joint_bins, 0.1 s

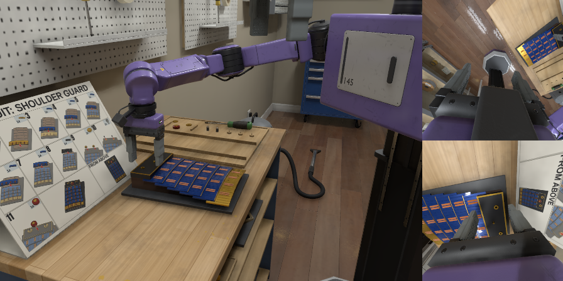R joints 74 32 103 65 41 108 -55, 623 -227 89, 0 0 -100, 79 -61 1, 68. L joints 165 7 22 85 19 -102 53, 485 157 434, 0 0 -100, 0 -100 0, 94. Torso joints 740. Base. Camera 762 610 462, -34 -87 -36, -93 36 1

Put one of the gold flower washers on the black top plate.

128 135 128 136 129 130 128 183 128 128 128 128 128 128 128 255 128 128 128 128
